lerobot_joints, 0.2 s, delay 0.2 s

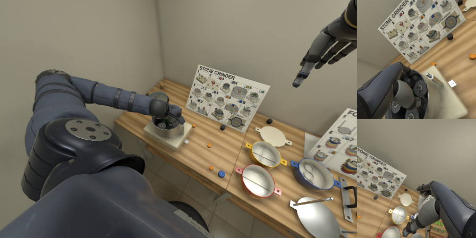R joints 105 15 -72 91 -111 101 -110, 550 3 517, 0 0 -100, 100 0 0, 96, tips 15 -12 123, 21 106 124, 4 106 125, -13 107 122, -28 104 102. L joints 42 80 -75 127 25 -56 76, 427 339 142, 0 2 -100, -99 -14 0, 32, tips 15 -14 125, 15 -79 125, 6 -43 68, -10 -41 60, -21 -40 55. Torso joints 805. Base. Head 40 52. Camera 108 49 710, 48 40 -78, 64 -77 0
{"right_j1.pos": 105.2, "right_j2.pos": 15.2, "right_j3.pos": -72.1, "right_j4.pos": 90.8, "right_j5.pos": -111.3, "right_j6.pos": 101.4, "right_j7.pos": -110.0, "right_grip.pos": 100, "right_thumb_x.pos": 14.9, "right_thumb_y.pos": -12.0, "right_thumb_z.pos": 123.1, "right_index_x.pos": 21.1, "right_index_y.pos": 105.7, "right_index_z.pos": 124.2, "right_middle_x.pos": 3.9, "right_middle_y.pos": 106.2, "right_middle_z.pos": 125.3, "right_ring_x.pos": -12.6, "right_ring_y.pos": 106.7, "right_ring_z.pos": 121.6, "right_little_x.pos": -28.2, "right_little_y.pos": 104.4, "right_little_z.pos": 102.2, "left_j1.pos": 42.2, "left_j2.pos": 80.1, "left_j3.pos": -74.6, "left_j4.pos": 126.9, "left_j5.pos": 24.6, "left_j6.pos": -56.2, "left_j7.pos": 76.3, "left_grip.pos": 34, "left_thumb_x.pos": 14.8, "left_thumb_y.pos": -13.7, "left_thumb_z.pos": 124.5, "left_index_x.pos": 14.6, "left_index_y.pos": -78.5, "left_index_z.pos": 125.4, "left_middle_x.pos": 6.4, "left_middle_y.pos": -43.4, "left_middle_z.pos": 68.2, "left_ring_x.pos": -9.9, "left_ring_y.pos": -41.0, "left_ring_z.pos": 60.4, "left_little_x.pos": -21.4, "left_little_y.pos": -39.9, "left_little_z.pos": 54.7, "t1.pos": 804.7, "forward.pos": 0.0, "left.pos": 0.0, "turn_left.pos": 0.0, "pan.pos": 40.0, "tilt.pos": 51.6}

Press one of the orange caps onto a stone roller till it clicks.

{"right_j1.pos": 105.1, "right_j2.pos": 15.2, "right_j3.pos": -72.1, "right_j4.pos": 90.6, "right_j5.pos": -111.3, "right_j6.pos": 101.3, "right_j7.pos": -110.1, "right_grip.pos": 100, "right_thumb_x.pos": 14.9, "right_thumb_y.pos": -11.9, "right_thumb_z.pos": 123.1, "right_index_x.pos": 21.1, "right_index_y.pos": 105.6, "right_index_z.pos": 124.3, "right_middle_x.pos": 3.9, "right_middle_y.pos": 106.2, "right_middle_z.pos": 125.3, "right_ring_x.pos": -12.6, "right_ring_y.pos": 106.7, "right_ring_z.pos": 121.6, "right_little_x.pos": -28.2, "right_little_y.pos": 104.3, "right_little_z.pos": 102.2, "left_j1.pos": 47.1, "left_j2.pos": 80.7, "left_j3.pos": -70.0, "left_j4.pos": 130.0, "left_j5.pos": 33.7, "left_j6.pos": -63.3, "left_j7.pos": 73.2, "left_grip.pos": 34, "left_thumb_x.pos": 15.0, "left_thumb_y.pos": -13.0, "left_thumb_z.pos": 124.5, "left_index_x.pos": 14.7, "left_index_y.pos": -78.6, "left_index_z.pos": 125.4, "left_middle_x.pos": 6.4, "left_middle_y.pos": -43.4, "left_middle_z.pos": 73.2, "left_ring_x.pos": -9.9, "left_ring_y.pos": -41.0, "left_ring_z.pos": 63.3, "left_little_x.pos": -20.6, "left_little_y.pos": -39.1, "left_little_z.pos": 59.5, "t1.pos": 804.7, "forward.pos": -0.1, "left.pos": 0.0, "turn_left.pos": 0.0, "pan.pos": 39.9, "tilt.pos": 51.6}
